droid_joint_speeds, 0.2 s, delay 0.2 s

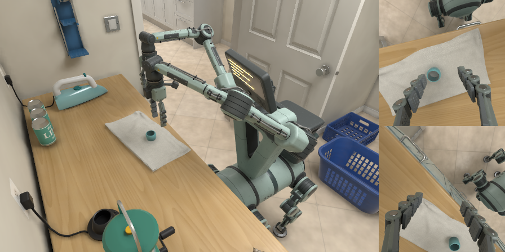R joints 10 130 4 99 -48 98 155, 390 -440 1029, 0 0 -100, -58 82 0, 80. L joints 130 -15 -99 52 133 -99 67, 480 -194 1023, 0 0 -100, 0 100 0, 67. Torso joints 231. Camera 828 619 1663, -41 -67 -62, -85 53 -1

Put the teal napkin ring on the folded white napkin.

[0.00, 0.00, 0.00, 0.00, 0.00, 0.00, 0.00, 0.31, 0.01, 0.01, 0.01, 0.02, 0.00, 0.00, 0.01, 0.42, 0.000]
